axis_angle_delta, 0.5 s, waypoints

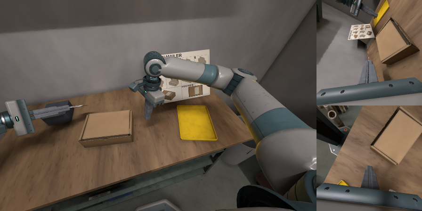R 511 -59 990, -6 16 -98, 93 37 0, 0. L 610 296 1038, 50 -78 -37, -57 2 -82, 0. Base. Head -14 46. Camera 133 -17 1459, 67 -17 -72, -24 -97 0

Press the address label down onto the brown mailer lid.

right position: 2.5 3.0 0.8; rotation: -0.94 -0.34 -0.01 2.2
left position: -4.9 -11.8 -0.3; rotation: -0.01 -0.01 -1.00 4.1; gripper: 0.0
base: 0.0 0.0 0.0
head: -0.1 -0.1
